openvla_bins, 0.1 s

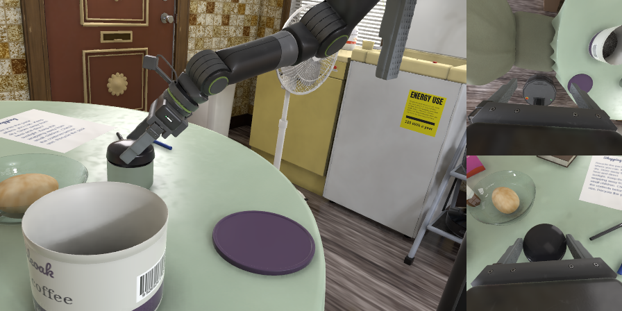R -200 -19 789, -74 65 19, -11 -40 91, 89. L 162 -50 268, -9 92 39, -72 -33 61, 110. Camera 386, 10 -92 -39

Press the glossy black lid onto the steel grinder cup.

128 129 128 128 128 128 174 128 128 128 128 128 128 255
